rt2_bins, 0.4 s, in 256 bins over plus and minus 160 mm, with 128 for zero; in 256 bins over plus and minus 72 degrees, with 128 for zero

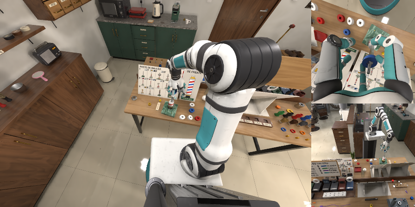R 505 43 275, -9 -23 -97, 71 67 -22, 73, tips 0 -44 147, 42 -14 147, 27 36 146, -27 36 146, -41 -13 147. Base. Camera 13 190 888, 54 2 -84, 3 -100 0

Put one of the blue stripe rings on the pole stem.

0 127 127 113 147 109 129 163 128 128 128 128 128 128 128 128 128 129 127 128 128 128 128 128 128 128
